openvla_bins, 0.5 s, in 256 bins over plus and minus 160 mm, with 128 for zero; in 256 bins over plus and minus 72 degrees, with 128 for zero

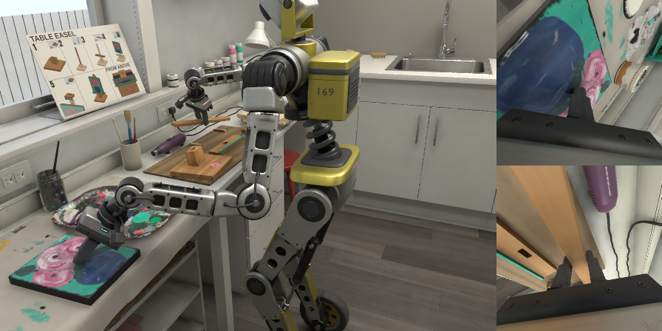R -192 -188 1736, 12 71 70, -78 -37 50, 27. L -405 222 980, -63 77 14, -73 -52 -45, 0. Base. Camera 617, -4 -92 -40

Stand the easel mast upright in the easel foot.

116 113 49 116 143 175 0 178 135 106 128 128 128 0 128 128 128
